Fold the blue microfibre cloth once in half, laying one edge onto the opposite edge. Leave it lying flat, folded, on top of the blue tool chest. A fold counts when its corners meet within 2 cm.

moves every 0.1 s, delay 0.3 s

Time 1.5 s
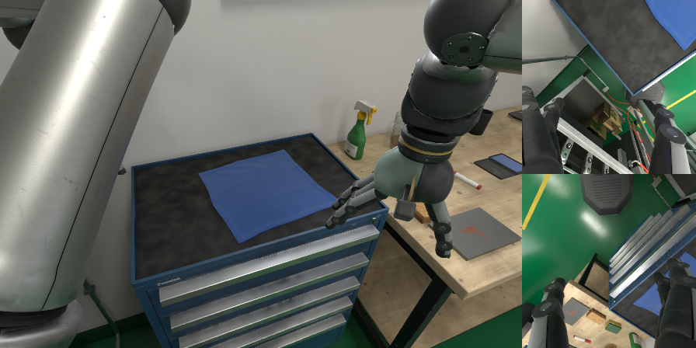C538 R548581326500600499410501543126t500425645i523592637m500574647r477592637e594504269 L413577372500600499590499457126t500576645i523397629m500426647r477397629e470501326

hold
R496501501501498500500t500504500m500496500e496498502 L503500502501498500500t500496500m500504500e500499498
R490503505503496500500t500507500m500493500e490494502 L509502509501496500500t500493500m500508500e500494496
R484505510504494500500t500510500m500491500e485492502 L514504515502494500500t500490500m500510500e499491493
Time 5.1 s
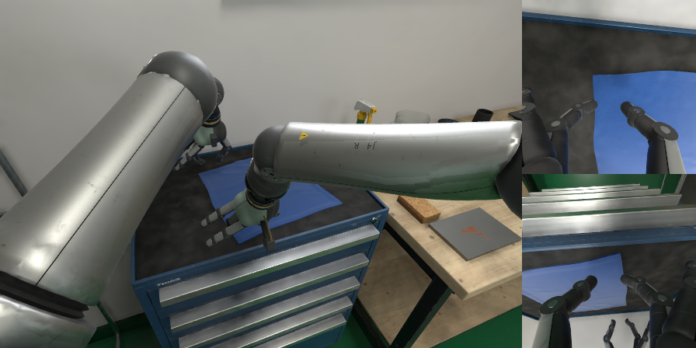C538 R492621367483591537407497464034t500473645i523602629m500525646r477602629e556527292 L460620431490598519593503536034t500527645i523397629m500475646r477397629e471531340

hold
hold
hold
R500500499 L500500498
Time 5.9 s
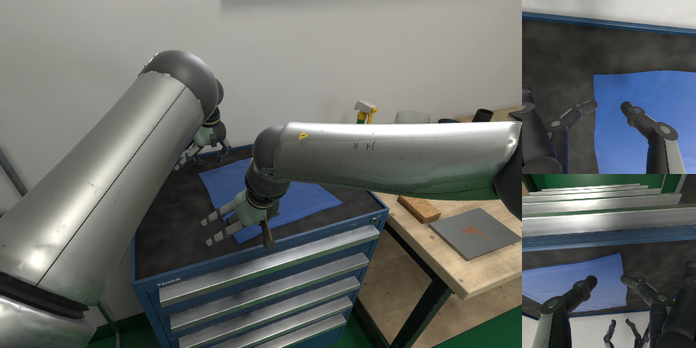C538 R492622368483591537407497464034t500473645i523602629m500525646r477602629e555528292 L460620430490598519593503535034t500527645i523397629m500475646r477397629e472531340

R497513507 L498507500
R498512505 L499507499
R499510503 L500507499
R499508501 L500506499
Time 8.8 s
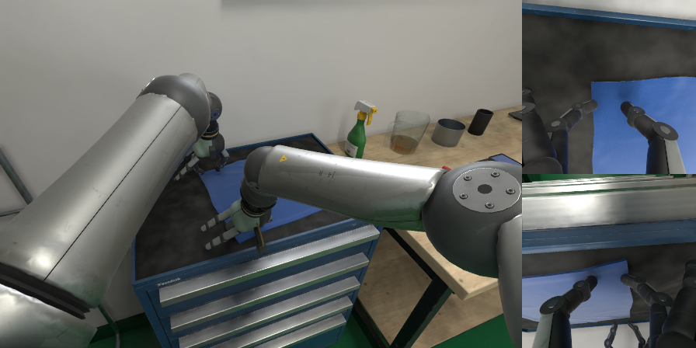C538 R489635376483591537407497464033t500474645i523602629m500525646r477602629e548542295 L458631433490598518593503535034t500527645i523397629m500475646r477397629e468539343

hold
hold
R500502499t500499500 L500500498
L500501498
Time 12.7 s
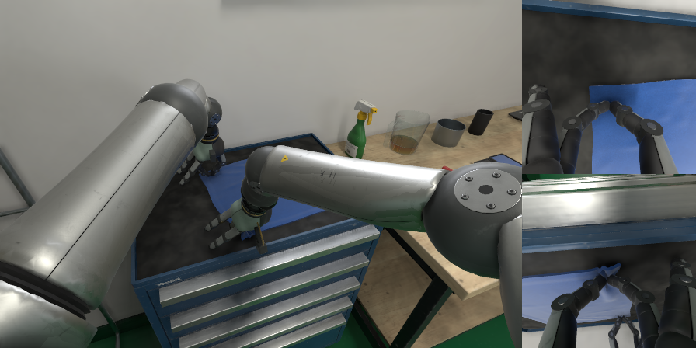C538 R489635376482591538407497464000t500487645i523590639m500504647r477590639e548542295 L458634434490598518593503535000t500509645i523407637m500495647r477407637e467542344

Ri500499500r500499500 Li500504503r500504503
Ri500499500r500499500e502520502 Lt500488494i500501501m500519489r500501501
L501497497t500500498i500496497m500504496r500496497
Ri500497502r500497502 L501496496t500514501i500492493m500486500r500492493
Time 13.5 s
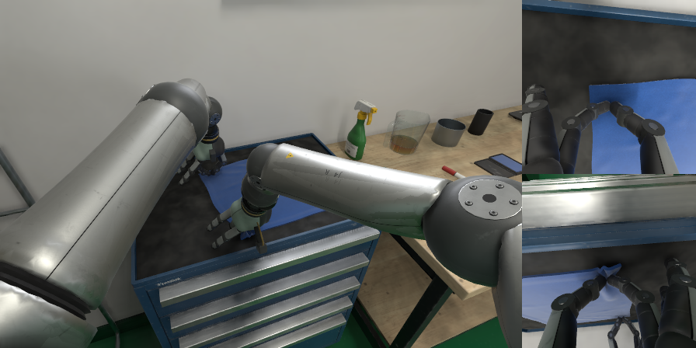C538 R489635376482591538407497464000t500487645i523584643m500504647r477584643e550546296 L458633433490598519593503536006t500514644i523405636m500491645r477405636e467542344

Rr500498501 L501500498i500495496
Ri500497501r500497501 L501501498r500495496
L500502498
L500502498i500496496
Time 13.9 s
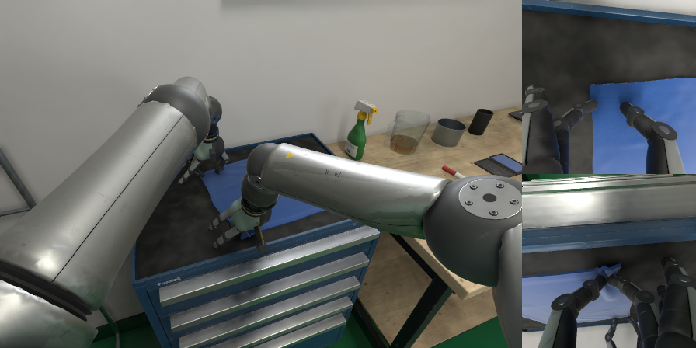C538 R489634376482591538407497464000t500487645i523581644m500504647r477580644e550546296 L458633433490598519593503535033t500526645i523405636m500475647r477405636e467543344

Ri500498501 L500503498i500496497r500496496
L500502498r500496497
hold
hold
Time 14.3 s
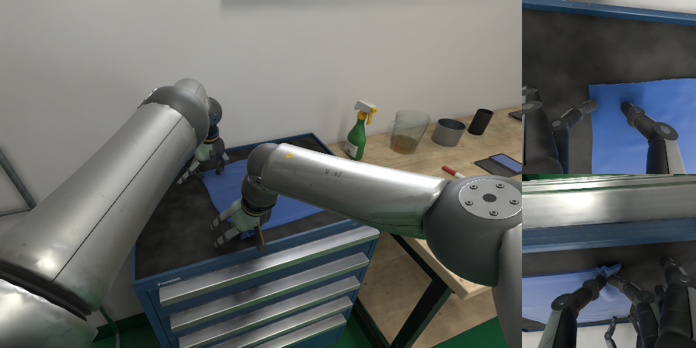C538 R489634376482591538407497464000t500487645i523579644m500504647r477577645e550546296 L458634433490598519593503535034t500526645i523401632m500475647r477401632e467544344

Lt500501500
L500501498
L500502498
hold
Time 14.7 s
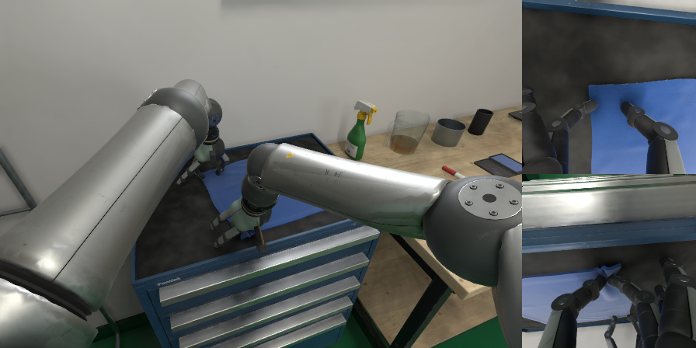C538 R489634376482591538407496464000t500487645i523579645m500504647r477577645e550546296 L458635433490598519593503535034t500526645i523398629m500475647r477398630e467544344

hold
L500502499t500501501
hold
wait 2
Lt500497500m500504500
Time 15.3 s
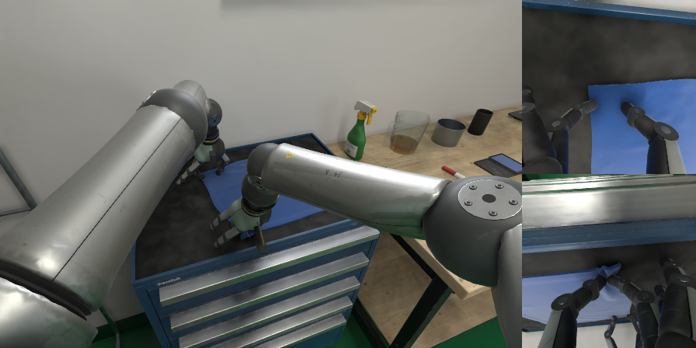C538 R489635377482591538407496464000t500487645i523579645m500504647r477577645e550546296 L458635434490598519593503535033t500526645i523397629m500475647r477398629e466544344

Lt500495500m500505500
Lm500505500
L499502497t500495500m500505500
Lt500495500m500505500
Lm500505500
Lt500496500m500505500
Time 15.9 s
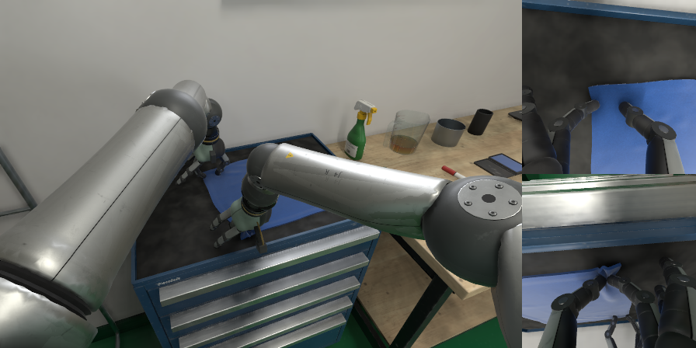C538 R489635377482591538407496464000t500487645i523579645m500504647r477577645e550546296 L458635434490598519593503535026t500523645i523397629m500479647r477398629e466544344

Lt500496500m500505500
Lt500496500m500505500
L500503498t500496500m500505500
Lt500496500m500505500
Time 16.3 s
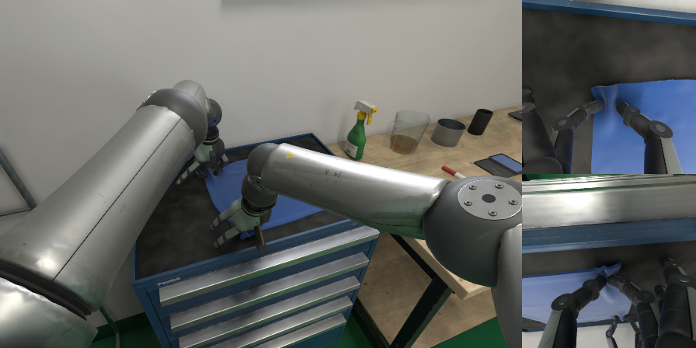C538 R489634377482591538407496464000t500487645i523579645m500504647r477577645e550546296 L458635434490598519593503535016t500519645i523397629m500485647r477398629e466544344

L499502497t500496500m500505500
Lt500496500m500505500
Lt500496500m500505500
Lt500498500m500505500
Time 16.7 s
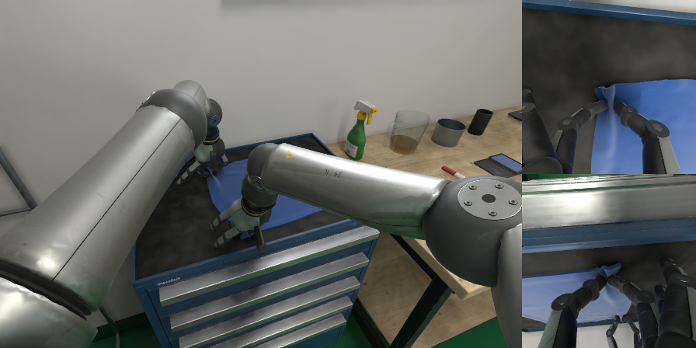C538 R489635377482591538407496464000t500487645i523579645m500504647r477577645e550546296 L458635434490598519593503535006t500515644i523397629m500491646r477398629e466544344

Lm500505498
Lt500491496i500504503m500514493r500504503
Lt500485493i500506505m500522488r500506505
Lt500483492i500506505m500524486r500506505
Li500506505r500506505
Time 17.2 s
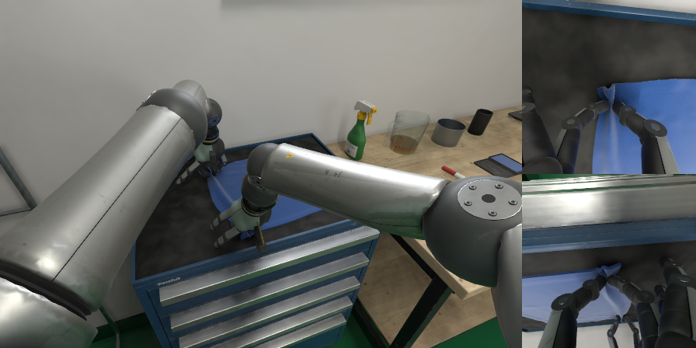C538 R489635377482591538407496464000t500487645i523579645m500504647r477577645e550546296 L458635434490598519593503535003t500514645i523399630m500493647r477399630e466544344

Li500506505r500506505
Li500507505r500507505
Li500507504r500507504
Li500506504r500505503
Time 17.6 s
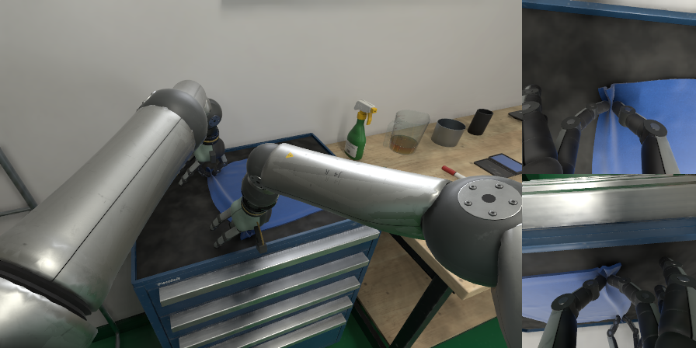C538 R489634377482591538407496464000t500487645i523579645m500504647r477577645e550546296 L458635434490598519593503535002t500513645i523406636m500494646r477406636e466544344

Li500506504r500506503
R500502497 Li500506503r500507504
R499498497500500500500 L498497497i500503501
R497492496502500500500 L496491496500500501500i500501500r500505503
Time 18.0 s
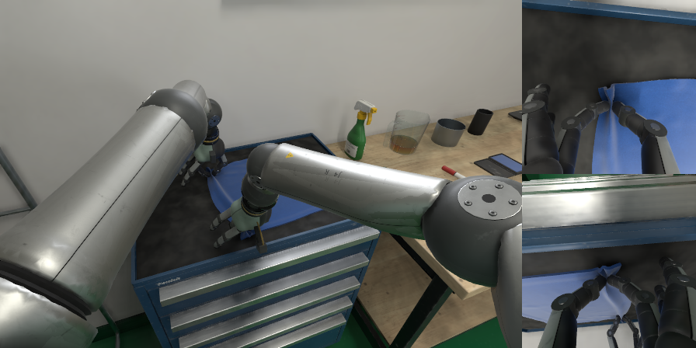C538 R489634377482591538407496464000t500487645i523579645m500504647r477577645e550546296 L458635434490598519593503535002t500513645i523413641m500494646r477413641e466544344

R494483495503499501500 L494482495501500502500i500503501
R493475493504499502500 L493474493502500502500i500505502
R490469491505499503500m500480488 L490468491503500502500
R487466490506498503500m500479487 L487465490503500502500r500500499
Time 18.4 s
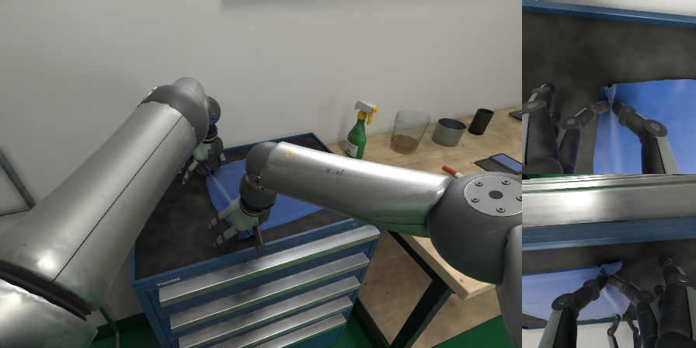C538 R488632375482590539407497464000t500490644i523578645m500501645r477577645e550545295 L457633433489598519593504536002t500513645i523417643m500494646r477419644e467543343

R484466491506498503500e504482497 L484466490502501502500
R481468491506498503500m500479487e500483497 L481468491502500502500r500501500
R480470490505498503500 L479469491502500502500
R480470490505499504500 L479470490502500502500
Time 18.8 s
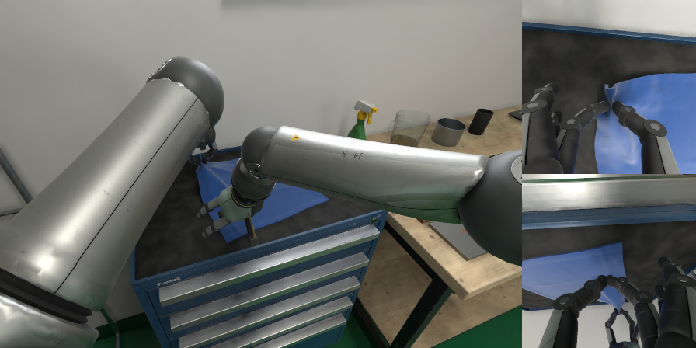C538 R481617373477586546408496461000t500490644i523578645m500501646r477577645e555536295 L450617430486596523593505535002t500513645i523422645m500494646r477421645e474531339

R482473490505499503500t500509496i500495502m500487492r500495502 L482472490502500502500
R483477491505499502500t500502499i500494502m500497498r500493503 L484475491502501502500e499485494
R486482492504499502500t500500499i500501499m500499499r500501500 L486481493502501502500r500501500e496487496
R489485494503499502500i500509496r500509496 L489485494e495490497
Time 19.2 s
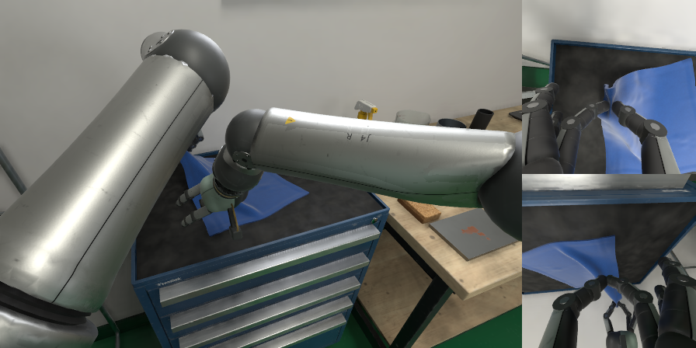C538 R473604369472580552409495459000t500490644i523577646m500502646r477577645e555530293 L441604427484595527593506536002t500513645i523422645m500494646r477422645e477523335

R494491496i500513494r500513494 L494491496e496494499
Ri500511495r500511494
Ri500507496r500508496
Ri500505497r500505497
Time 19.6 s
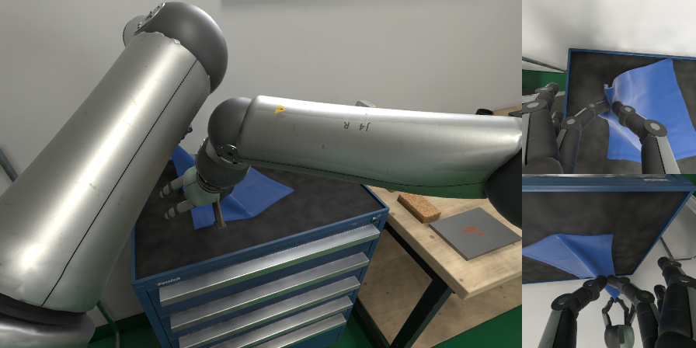C538 R467598367469577555410495457000t500488644i523582643m500503646r477581643e554528292 L436598425483594528594507535002t500513645i523422645m500494646r477423645e477517333

Rr500503498
hold
hold
R501498497 L501498498
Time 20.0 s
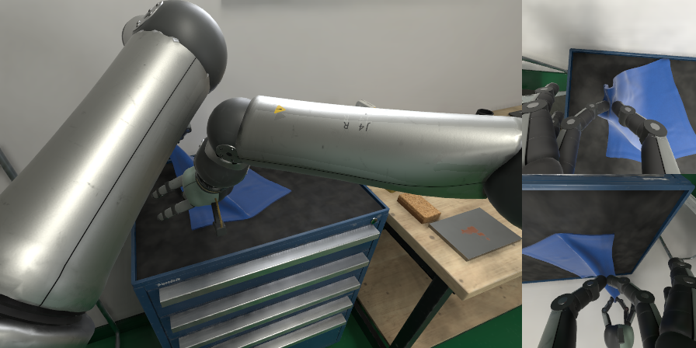C538 R467599367469577555410495457000t500488644i523590639m500503646r477589639e554528292 L436598425482594528593507535002t500513645i523422645m500494646r477423645e477517333

Rr500501500
hold
R501499498t500502500
hold
Rm500497499r500501499
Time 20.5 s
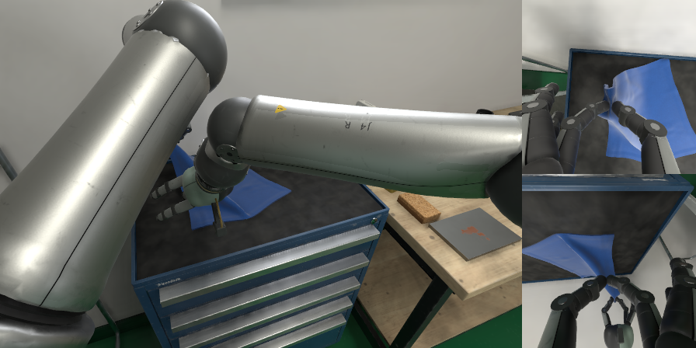C538 R468598367469577555410495457000t500488644i523590639m500503646r477591638e554527292 L436598425482594528593507535002t500513645i523422645m500494646r477423645e477517333

hold
Ri500501499
R501502503499501503500t500499500i500503498m500501500r500503498
R502507510497502506500t500492501i500508494m500512501r500507495
R504513517495503509500t500486501i500511492m500521501r500510492
R504517522493504511500t500486500i500510492m500520500
R505520523492505513500m500513500
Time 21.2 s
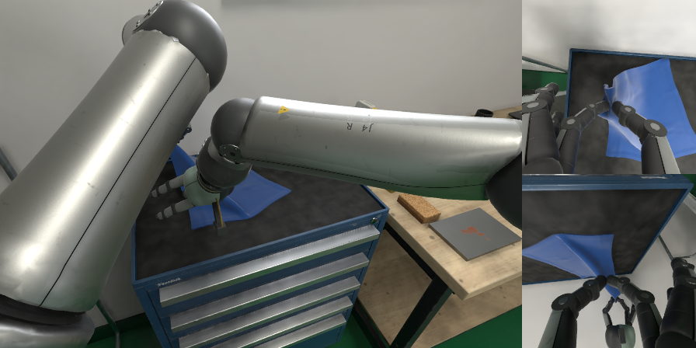C538 R468600369467577554409490459001t500487645i523593637m500506646r477595636e556530293 L437598425482594528593507535002t500513645i523422645m500494646r477423645e477517333

R504522522492505514500t500495500m500505500
R502525519492505514500t500498500i500502498
R501527516492505513500
R499529511495503509500
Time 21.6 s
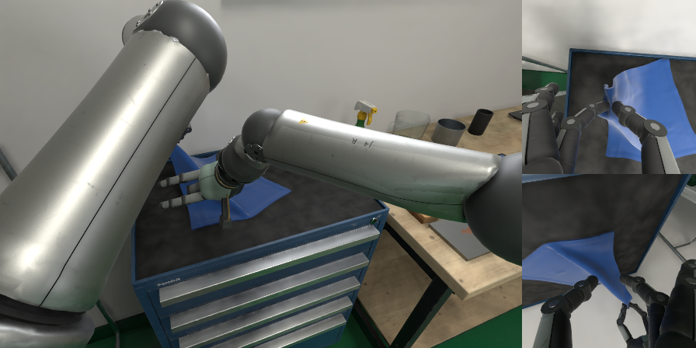C538 R469609379456576548411468468033t500474645i523601631m500525647r477602630e557542295 L436598425482594528593507535002t500513645i523422645m500494646r477423645e477517333

R497529506498501504500
R497527502
R498522500
R499516499
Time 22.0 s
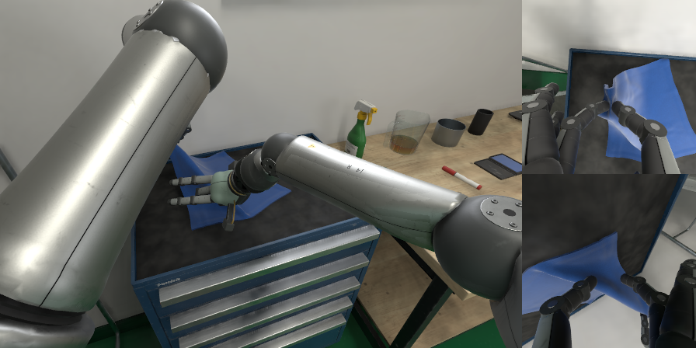C538 R468622385448574543415454475034t500473645i523601631m500525647r477602629e553555296 L436598425482594528593507535002t500513645i523422645m500494646r477423645e477517333

R499511498
R500505498
hold
R500499498
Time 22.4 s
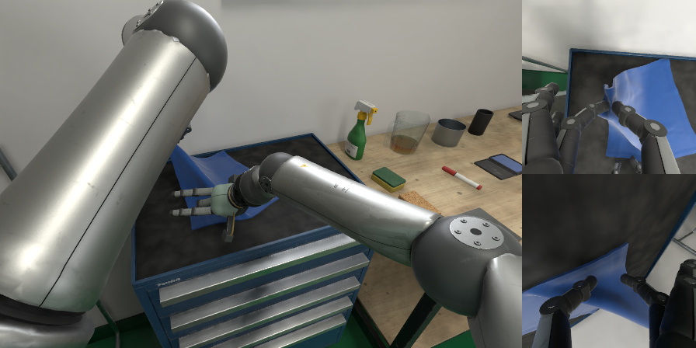C538 R467630386448574543415454475034t500473645i523601631m500525647r477602629e551560295 L436598425482594528593507535002t500513645i523422645m500494646r477423645e477517333

hold
hold
hold
R501500498
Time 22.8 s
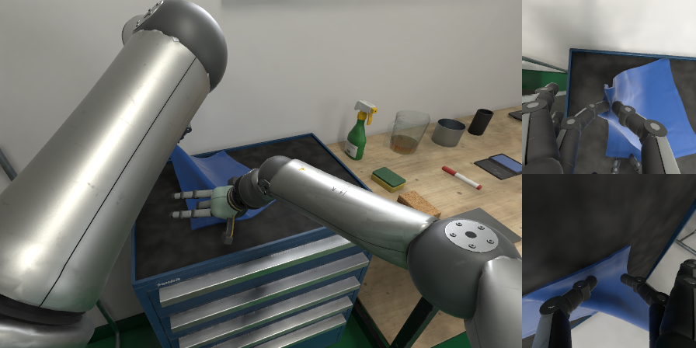C538 R467631386448574544415454475034t500473645i523601631m500525647r477602629e550560295 L436598425482594528593507535002t500513645i523422645m500494646r477423645e477517333

R501501498
R501502498
hold
R501501498
R501501498
R501501498
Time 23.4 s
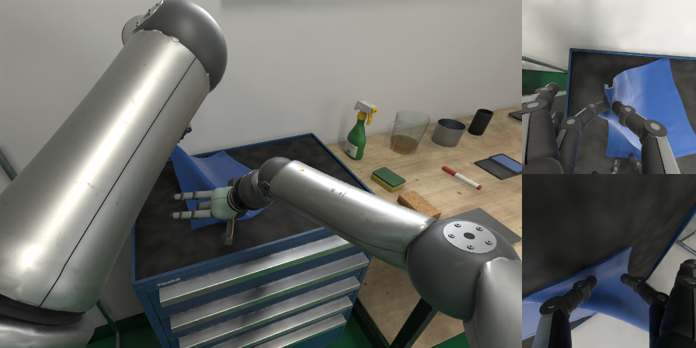C538 R467632386448574544415454475034t500473645i523601631m500525647r477602629e550561295 L436598425482594528593507535001t500513645i523422645m500494646r477423645e477517333

hold
hold
hold
hold
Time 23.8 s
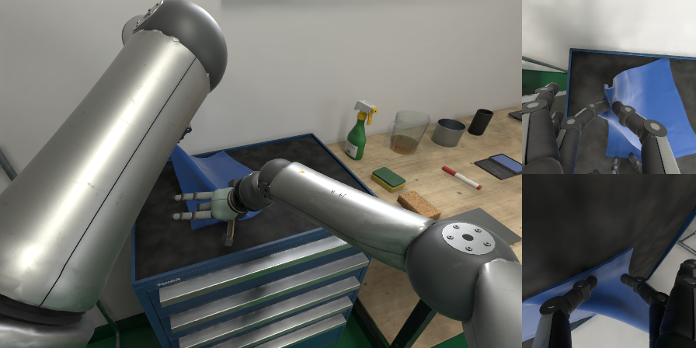C538 R467632386448574544415454475033t500474645i523601631m500525647r477602629e550561295 L436598425482594528593507535001t500513645i523422645m500494646r477423645e477517333

R500500498
R500501498
hold
Rt500498501
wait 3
R501501498t500497501
R503501497 L503499497
R507501496 L506499495
R512501496t500496501 L509498494
R516501495 L512498492
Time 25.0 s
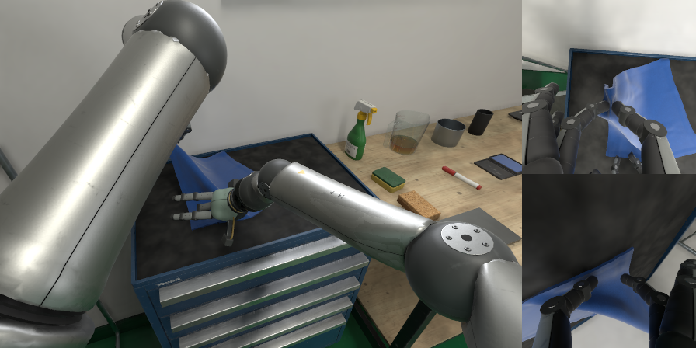C538 R468633386448573544414454475032t500475645i523601631m500525647r477602629e550561295 L437598425483594528593507535001t500513645i523422645m500494646r477423645e477517333

R520501494t500495501 L514498490
R522501494t500494501 L515497490
R522501494 L515497490
R522502494 L515498490
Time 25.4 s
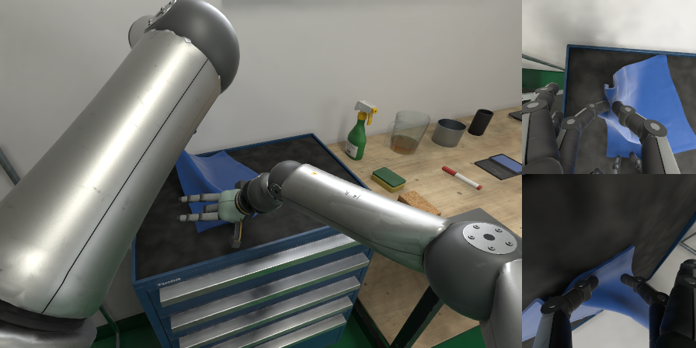C538 R473633384448573544415454475032t500475645i523601631m500525647r477602629e558561295 L442598422482594528593507535001t500513645i523422645m500494646r477423645e482516331

R522502494t500494502 L515497490
R522502494 L514496490
R522502494t500493502 L515497490
R522502494 L516499489
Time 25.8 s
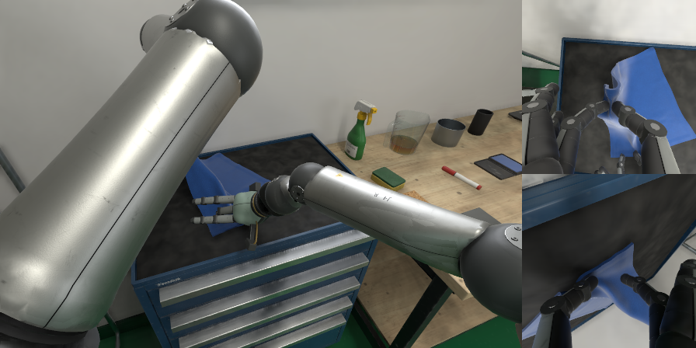C538 R482633383448573544415454475032t500475645i523601631m500525647r477602629e567561294 L448597418482594529593507535001t500513645i523422645m500494646r477423645e488515327

R522502494 L517499490
R522502494t500492501 L515496490
R521502494 L513495491
R518502495t500492501 L511496492
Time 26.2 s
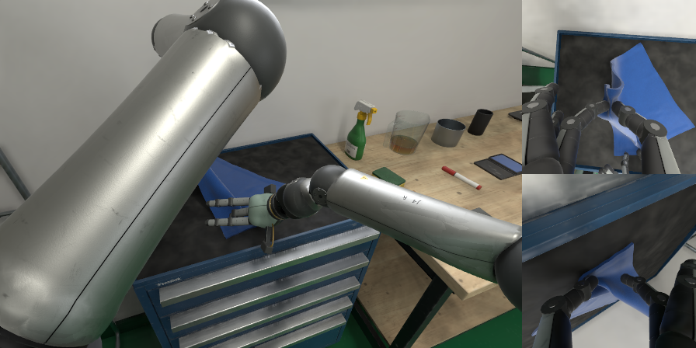C538 R490633381448573544415454475032t500475645i523601631m500525647r477602629e574561293 L453597415482594528593507535001t500513645i523422645m500494646r477423645e492515324

R514502496t500492501 L509497493
R511502496 L506498495
R508503497 L504499497
hold
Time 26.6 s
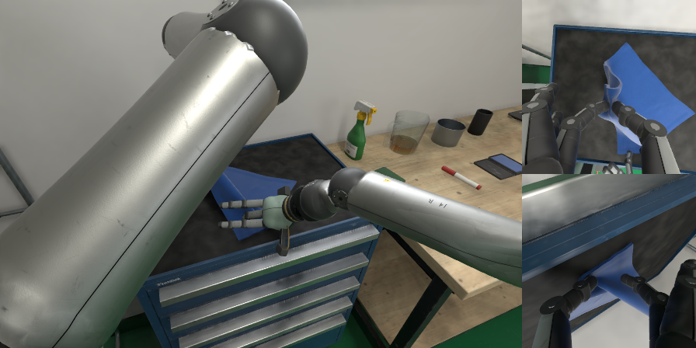C538 R497633379448573544415454475033t500473645i523601631m500525647r477602629e582561291 L459596412482594529593507535001t500513645i523422645m500494646r477423645e497514320

hold
hold
hold
hold
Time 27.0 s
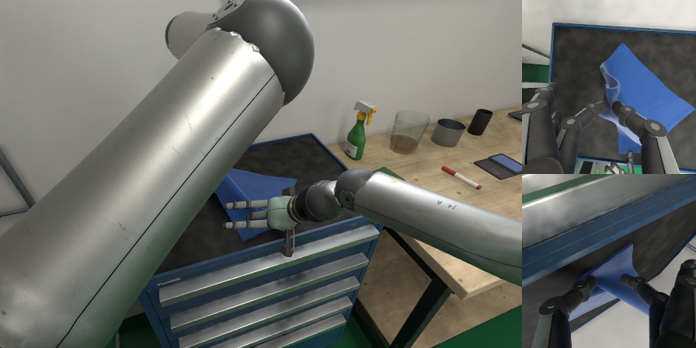C538 R499633379448573544415454475033t500473645i523601631m500525647r477602629e583561290 L460596411482594528593507535001t500513645i523422645m500494646r477423645e497514319

hold
Rt500493502
hold
hold
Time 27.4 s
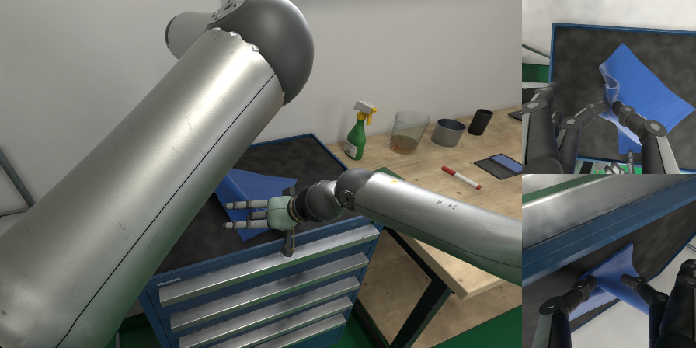C538 R499633379448573544415454475033t500473645i523601631m500525647r477602629e583561290 L460596411482594528593507535001t500513645i523422645m500494646r477423645e497514319

hold
hold
hold
Rt500492502
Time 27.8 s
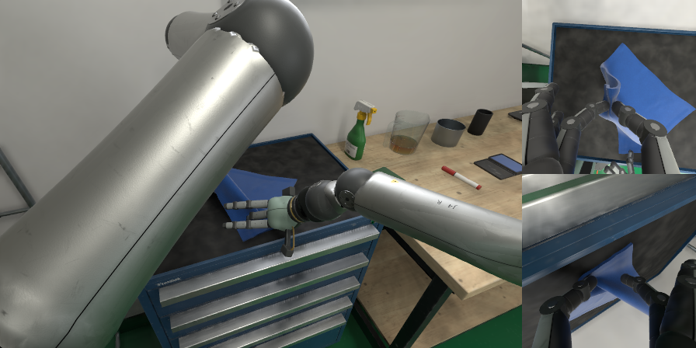C538 R499633379448573544415454475033t500473645i523601631m500525647r477602629e583561290 L460596411482594528593507535001t500513645i523422645m500494646r477423645e497514319

hold
hold
hold
hold
hold
hold
Rt500493501
hold
hold
hold
hold
hold
hold
hold
hold
hold
hold
hold
hold
Rt500493501
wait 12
Rt500494502
hold
hold
hold
hold
hold
hold
hold
Rt500493501
R500500498500500499500 L501500498
R498497498500498495500 L501501498
R497493497499497491500t500494501 L500502498
R495489497499496488500 L499503499
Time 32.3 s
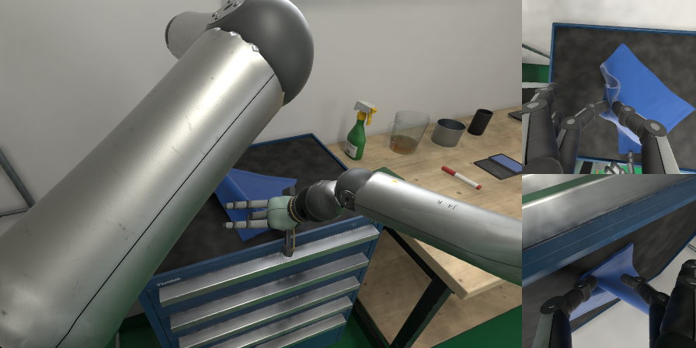C538 R499633379448573544414455475033t500474645i523602630m500525647r477602629e583561290 L460596411482594528593507535001t500513644i523422645m500494646r477423645e497514319

R492490497500494486500t500501500 L500503499
R492494496500494486500t500504499 L500504498
R492499496499495486500t500505499 L501505498
R493504496499495486500 L501505498
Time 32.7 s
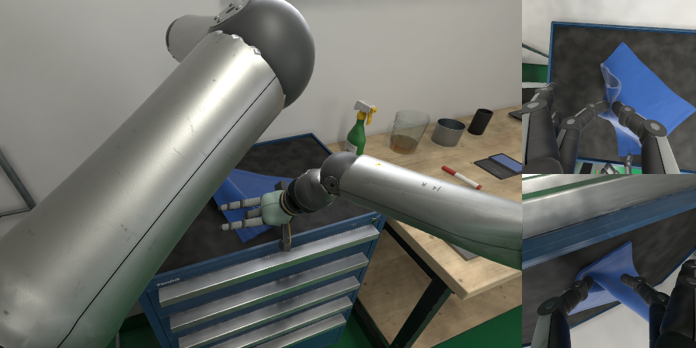C538 R497630378457581541410467470039t500468646i523602630m500525647r477602629e578555292 L460597411482594528593507535001t500513644i523422645m500494646r477423645e497515319

R493506496499495487500 L501505498
R493507496500496489500 L500505498
R494506496500496490500 L501504498
R496506497500497492500 L501503498
